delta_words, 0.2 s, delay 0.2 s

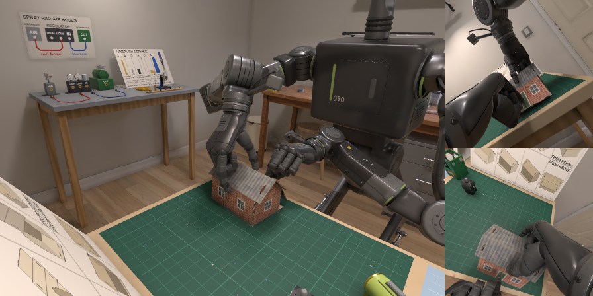R 50 268 496, 37 93 -2, -72 28 -64, 49, tips 15 3 124, 15 91 125, 6 44 75, -10 40 66, -21 39 60. L 120 302 542, -57 68 -46, 53 73 43, 0, tips 21 -44 80, 17 -48 124, 6 -44 74, -10 -41 66, -23 -39 59. Base. Camera 339, 1 38 93, 100 -3 0

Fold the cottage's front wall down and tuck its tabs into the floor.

R right 0 tipaway 0 close 1t500500500i500499500m500500500r500500500l500500500 L left 7 down 11 near 5 tipaway 0t500500500i500500500m500500500r500500501l500500500
